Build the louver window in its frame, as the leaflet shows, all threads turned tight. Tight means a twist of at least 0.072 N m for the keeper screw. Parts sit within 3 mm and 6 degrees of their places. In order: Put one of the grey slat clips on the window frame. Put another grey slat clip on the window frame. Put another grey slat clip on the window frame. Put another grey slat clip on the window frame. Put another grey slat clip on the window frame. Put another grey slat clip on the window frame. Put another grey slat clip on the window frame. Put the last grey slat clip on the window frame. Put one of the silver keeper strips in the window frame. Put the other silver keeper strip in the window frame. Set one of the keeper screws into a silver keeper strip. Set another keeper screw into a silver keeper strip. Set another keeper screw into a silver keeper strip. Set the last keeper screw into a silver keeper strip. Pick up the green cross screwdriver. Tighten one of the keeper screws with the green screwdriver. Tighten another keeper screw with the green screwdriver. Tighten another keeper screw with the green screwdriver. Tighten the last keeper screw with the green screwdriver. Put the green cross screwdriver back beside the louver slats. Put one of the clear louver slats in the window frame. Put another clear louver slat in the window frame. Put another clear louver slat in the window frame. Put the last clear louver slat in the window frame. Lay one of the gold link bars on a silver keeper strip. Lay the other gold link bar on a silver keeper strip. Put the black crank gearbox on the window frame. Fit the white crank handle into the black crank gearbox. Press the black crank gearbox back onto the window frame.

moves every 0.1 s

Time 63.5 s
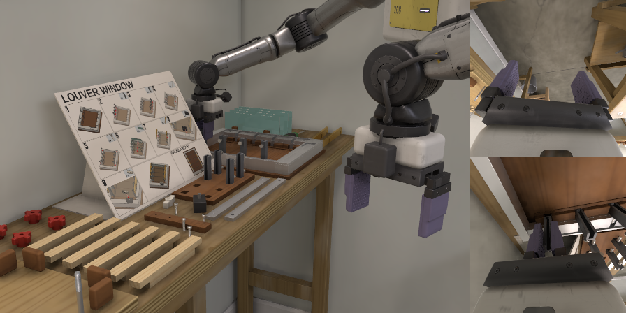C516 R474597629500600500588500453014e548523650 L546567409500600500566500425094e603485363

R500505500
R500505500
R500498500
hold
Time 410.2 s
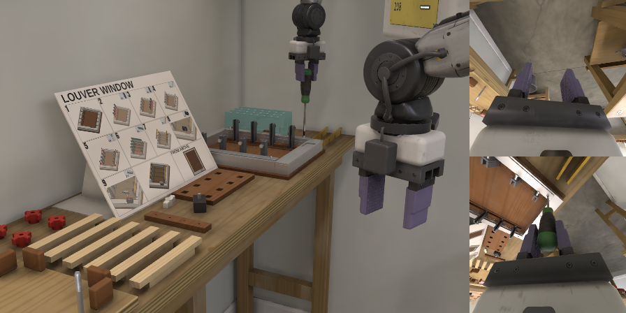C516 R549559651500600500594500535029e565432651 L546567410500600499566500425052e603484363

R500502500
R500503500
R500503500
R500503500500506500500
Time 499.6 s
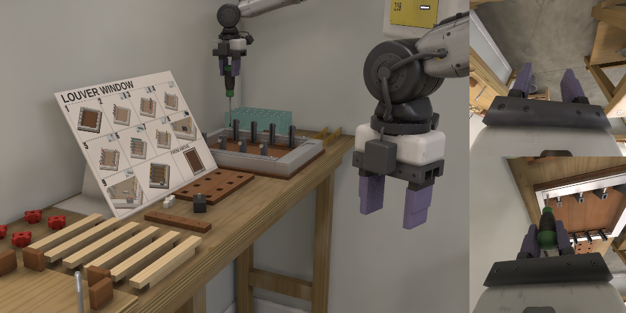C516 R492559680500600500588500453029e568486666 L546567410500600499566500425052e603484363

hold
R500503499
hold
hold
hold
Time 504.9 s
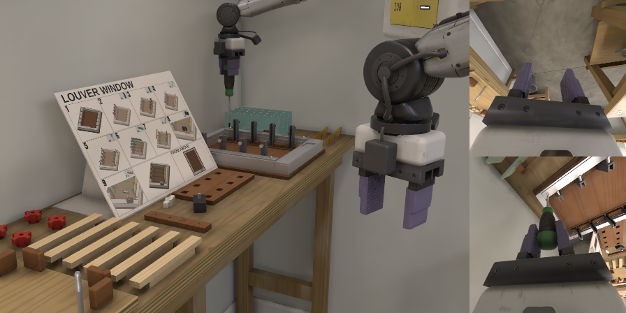C516 R492558680500600499571500429029e568486666 L546567410500600499566500425052e603484363

R500500501500469500500
R500501500500483500500
R500502500
R500504500
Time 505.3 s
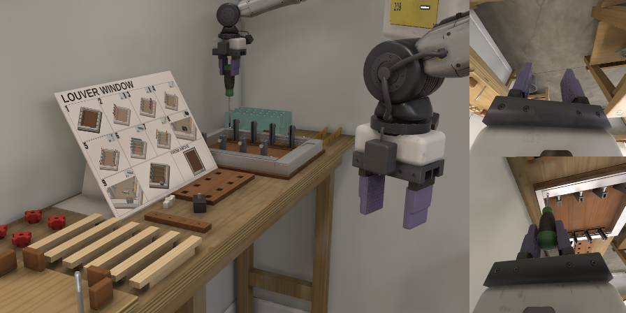C516 R492558680500600499588500453029e568486666 L546567410500600499566500425052e603484363

R500505500
hold
R500506499
hold
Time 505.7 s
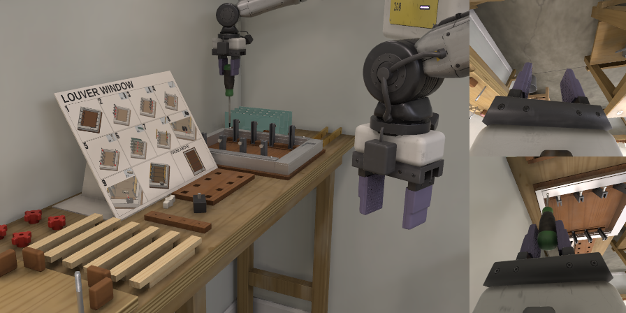C516 R491558680501600499588499453029e568487666 L546567410500600500566500425052e603484363

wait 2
R501505499
R501504499501502501500
R501504499501511501500
R500504501500523500500
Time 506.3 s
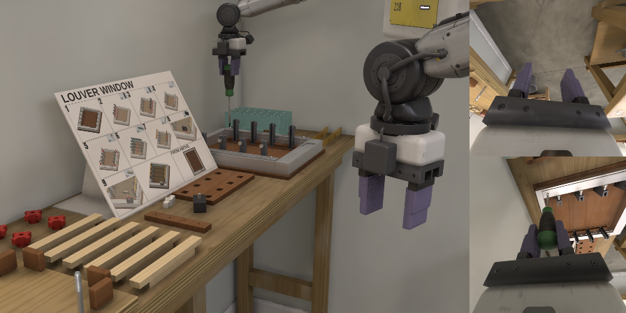C516 R492558680500600499585500448029e568486666 L546567410500600499566500425052e603484363

R500504500500534500500
R500504499501542500500
R502504499501545501500
R502504500500546501500
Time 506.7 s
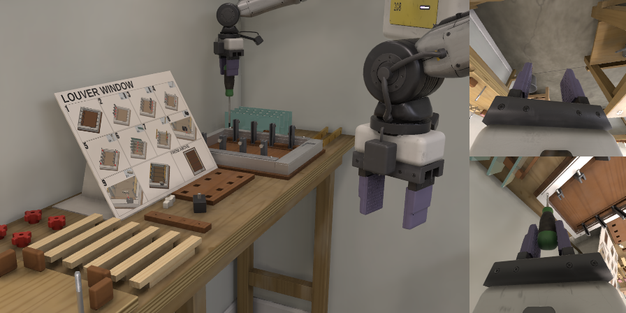C516 R492558680500600500545500411029e568486666 L546567410500600499566500425052e603484363

R501503500500546500500
R501504499500546500500
R500504499500546500500
R501503500499545501500
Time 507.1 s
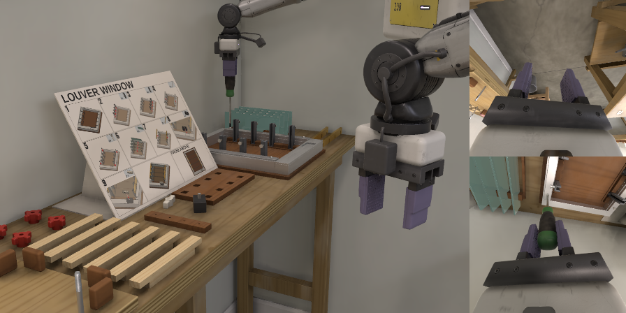C516 R492559680500600500480500402029e568486666 L546567410500600499566500425052e603484363

R501503500499545501500
R501503498500545501500
R500503498500545500500
R500504499499546500500
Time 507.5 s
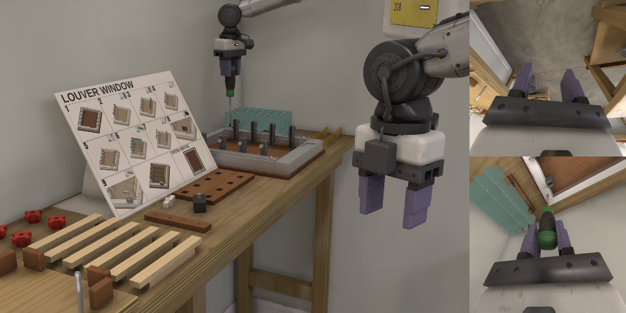C516 R492559680499600501424500435029e568485666 L546567410500600499566500425052e603484363

R501504499499546501500
R501503499499545501500
R501503497500545501500
R500503499499545500500
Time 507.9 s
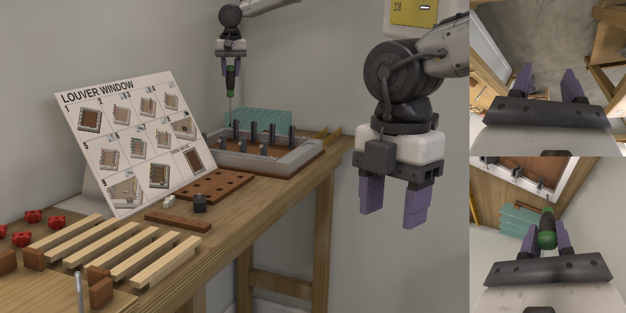C516 R492559680499600501400499496029e569485666 L546567410500600499566500425052e603484363

R499503498499543500500
R499504498499537500500
R501504497500527501500
R501504499499514501500
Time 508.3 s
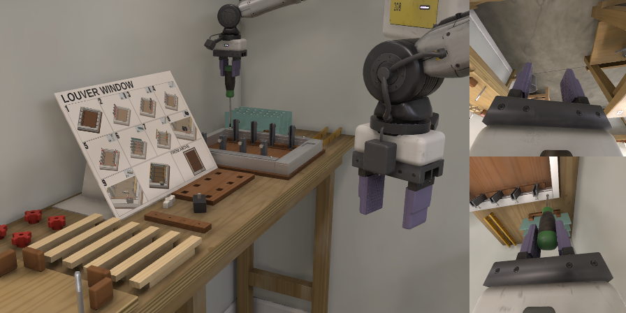C516 R492559680499600502412499547029e568485666 L546567410500600499566500425052e603484363

R500504499
R499504499499501500500
hold
hold
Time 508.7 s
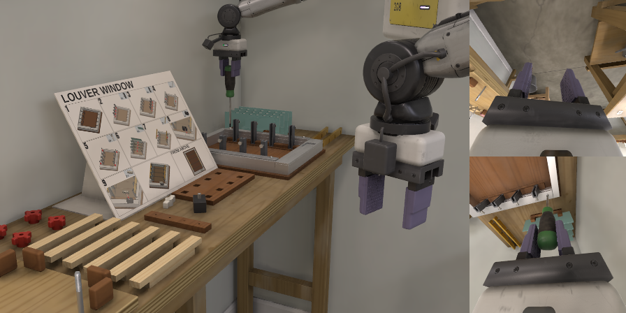C516 R492559680500600501414499551029e568486666 L546567410500600500566500425052e603484363

R500502498
R500499498
R501498498500499501500
R499496499499496500500
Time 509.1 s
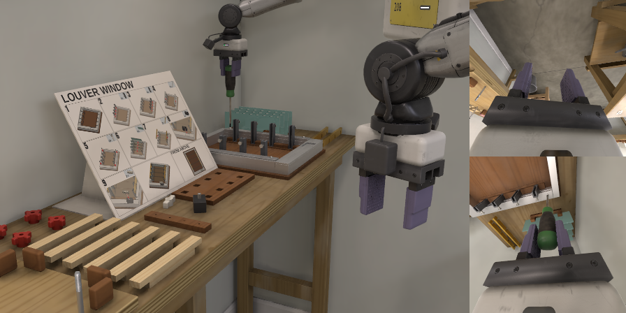C516 R492559680499600502413498549029e569485666 L546567410500600499566500425052e603484363

R500497500499487500500
R500499501499477500500
R501500501500464500500
R500500501500453500500
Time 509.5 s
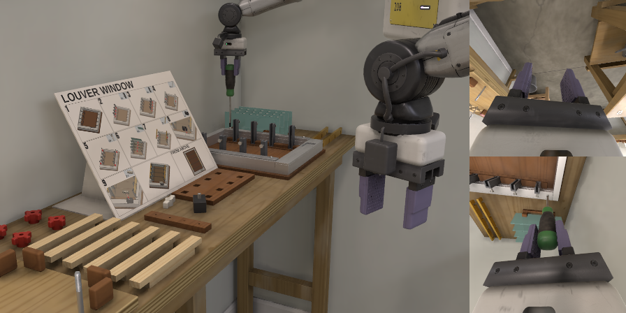C516 R492558680499600500402499519029e569484666 L546567410500600499566500425052e603484363

R500500500501448500500
R500500500501447500500
R500499502500446500500
R498499501500446499500
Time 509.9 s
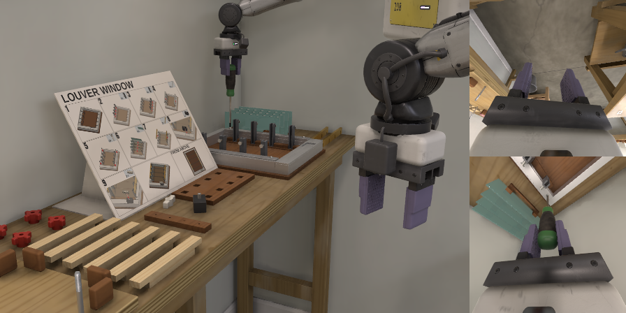C516 R492558680499600500423499436029e569484666 L546567410500600499566500425052e603484363

R500500500501447500500
R500501500500447500500
R500500501500446500500
R498500499501446499500
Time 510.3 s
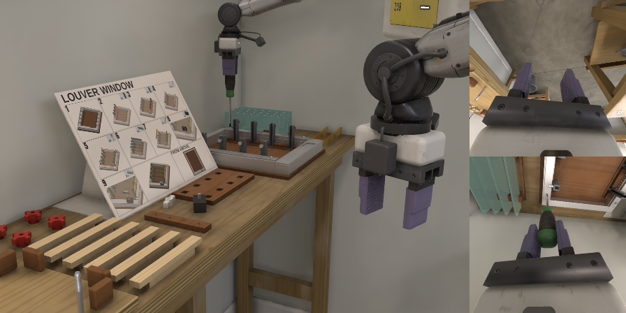C516 R492558680499600499481499402029e568485666 L546567410500600499566500425052e603484363

R499500499501447500500
R498500499501447500500
R500500501500446501500
R499500501500448501500
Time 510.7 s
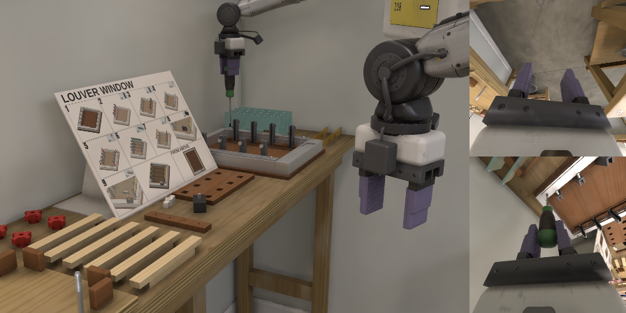C516 R492558680500600499564499423029e568486666 L546567410500600499566500425052e603484363

R500500501500458501500
R498501499501469500500
R499502499501483501500
R499503499
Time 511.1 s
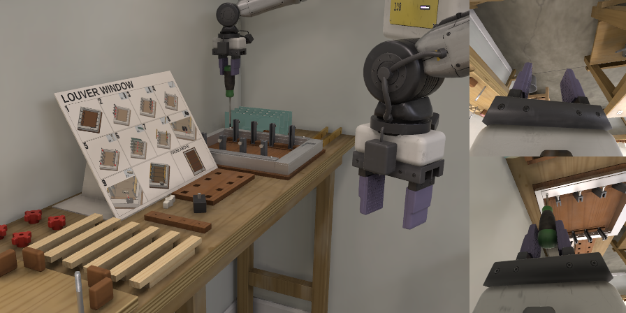C516 R492558680501600499588499453029e568487666 L546567410500600499566500425052e603484363

R500505500
R499506500
hold
R500506499
hold
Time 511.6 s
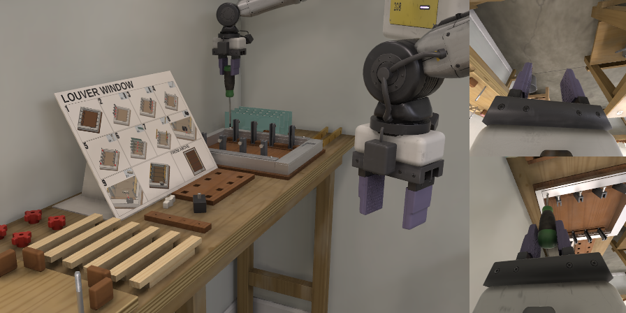C516 R492558680501600499588499453029e568487666 L546567410500600500566500425052e603484363

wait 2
R500505499
R500504500500506501500
R500504500500517501500
R501503500500529501500
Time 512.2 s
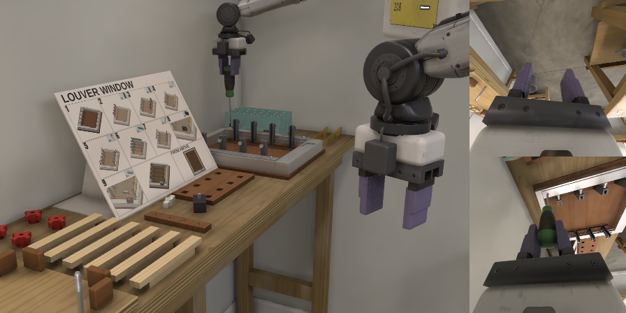C516 R492558680500600499583499444029e568486666 L546567410500600499566500425052e603484363

R501503498501539501500
R500504500500544500500
R500504500500545500500
R500504499500546500500
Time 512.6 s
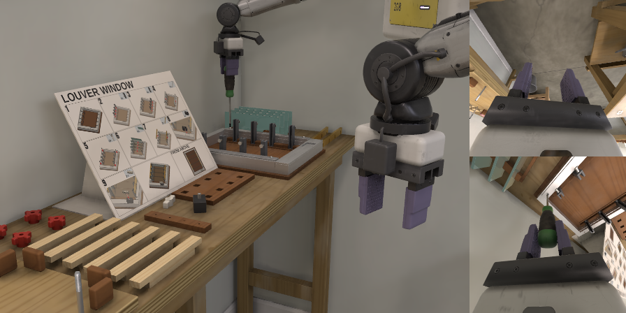C516 R492558680500600499537500407029e568486666 L546567410500600499566500425052e603484363

R502504499500546501500
R502504499500546501500
R501504500499546500500
R502504499499546500500
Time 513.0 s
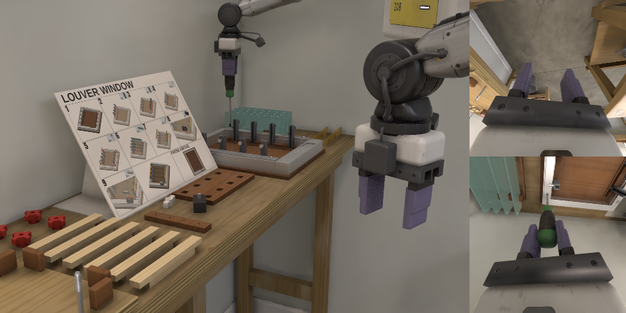C516 R492558680499600500472500404029e568485666 L546567410500600499566500425052e603484363

R502504499499546500500
R502504498499546500500
R500504498499546499500
R501504497499546500500
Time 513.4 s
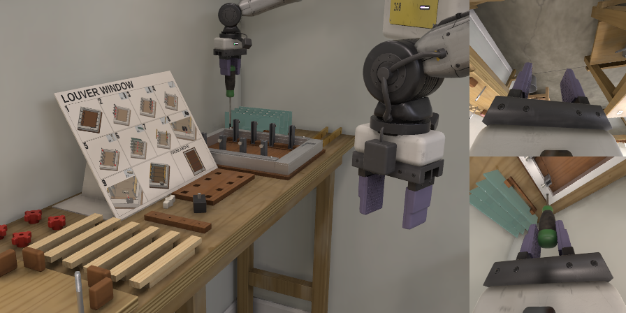C516 R492558680499600501419499441029e568485666 L546567410500600499566500425052e603484363

R501505497499546500500
R502504496499546501500
R500504497499546500500
R501504498498546501500
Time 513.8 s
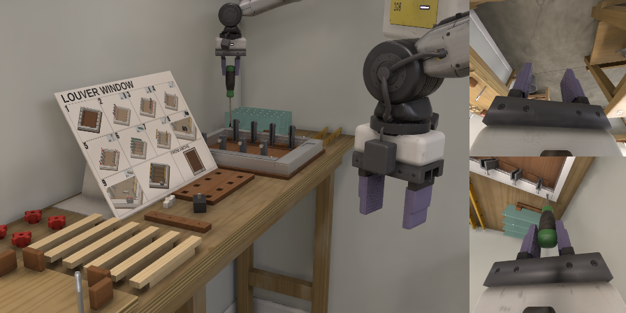C516 R492558680499600502400499504029e569485666 L546567410500600499566500425052e603484363

R501505499498541501500
R501504498499533501500
R500504497500521500500
hold
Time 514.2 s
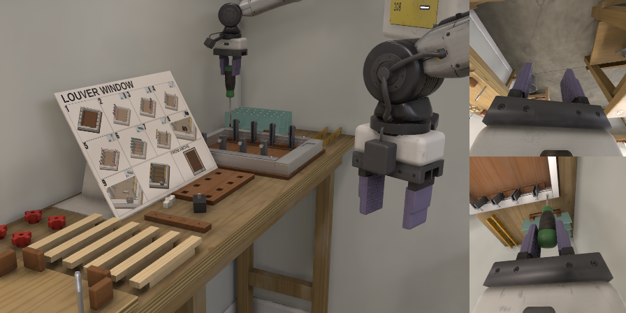C516 R492558680499600502413498548029e569484666 L546567410500600499566500425052e603484363

R500504499499503500500
hold
hold
R500503498
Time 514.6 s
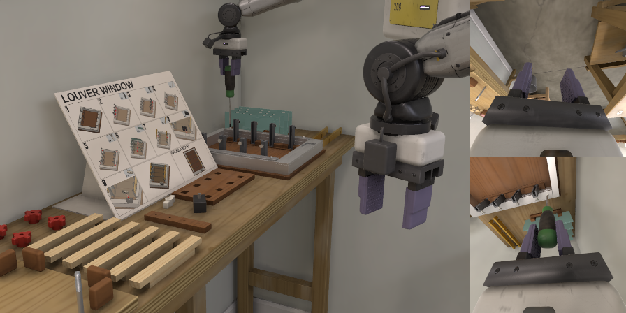C516 R492558680499600502414498550029e568485666 L546567410500600499566500425052e603484363

R500501498
R500499499499500500500
R500497499499498500500
R501497500499491500500
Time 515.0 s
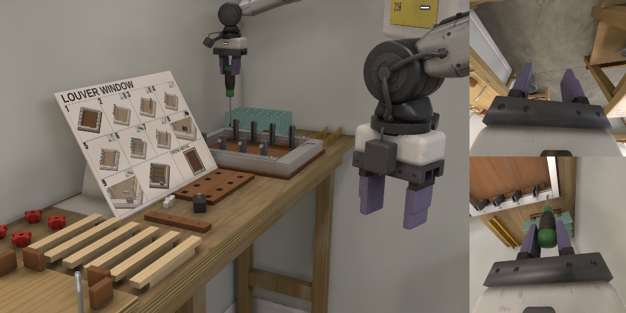C516 R492557680499600501412498548029e569484666 L546567410500600499566500425052e603484363

R501499500499481500500
R501500501500467500500
R500500501500455500500
R500500500501449500500
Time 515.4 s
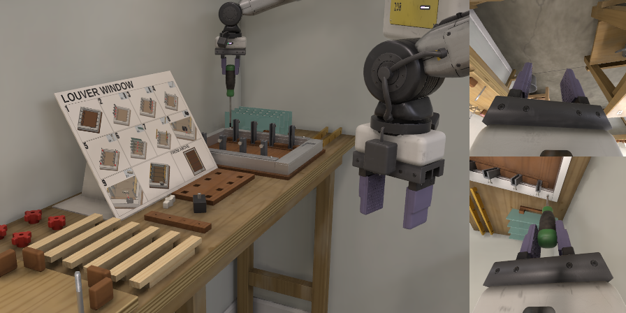C516 R492558680498600500400498496029e569484666 L546567410500600499566500425052e603484363

R500499500501447500500
R499500501500447499500
R499500501500447499500
R499500501500446500500
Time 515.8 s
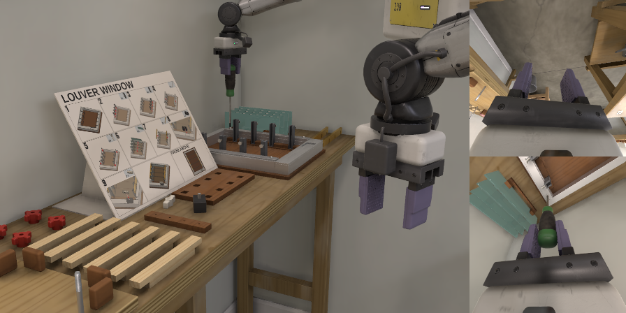C516 R492557680499600500432499426029e569485666 L546567410500600499566500425052e603484363

R499500500501446500500
R499500499501447500500
R499499500500447500500
R500500501500447500500
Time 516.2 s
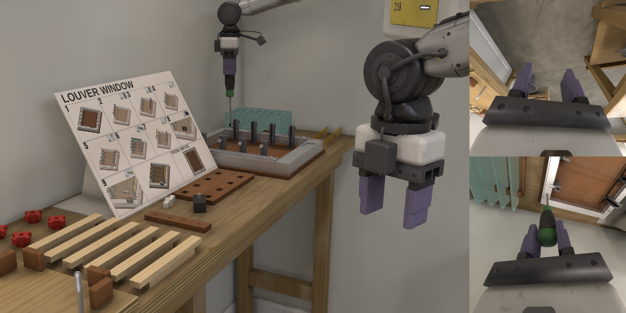C516 R492557680499600500505500400029e568485666 L546567410500600499566500425052e603484363

R500500501500447500500
R500500500500446500500
R500500498501447500500
R499500498501454500500
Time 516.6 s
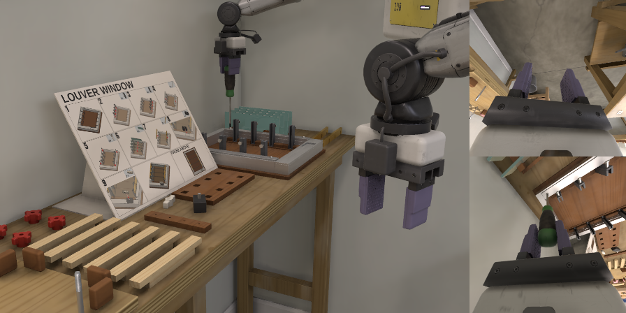C516 R492557680500600500567500426029e568485666 L546567410500600499566500425052e603484363

R499500500500465500500
R499501501499479500500
R499503501
R499504500
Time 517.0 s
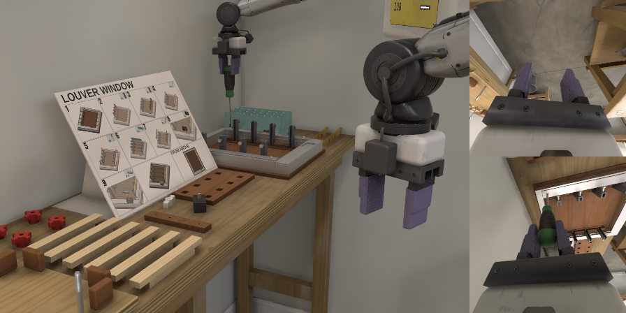C516 R492558680501600499588499453029e568486666 L546567410500600499566500425052e603484363

R499505500
hold
R500506499
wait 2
R500505499
R500505498501500501500
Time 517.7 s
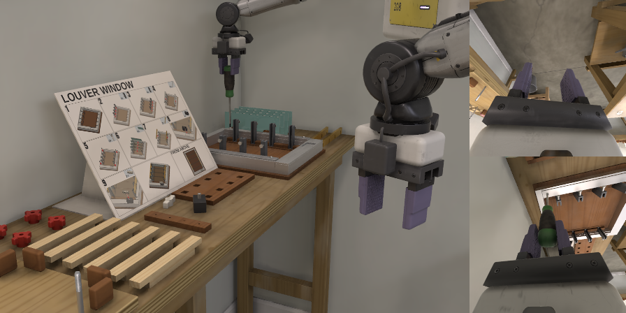C516 R492558680501600499588499453029e568487666 L546567410500600500566500425052e603484363

R500504498501503501500
R500504500500513501500
R500504500500525501500
R501504500500536501500
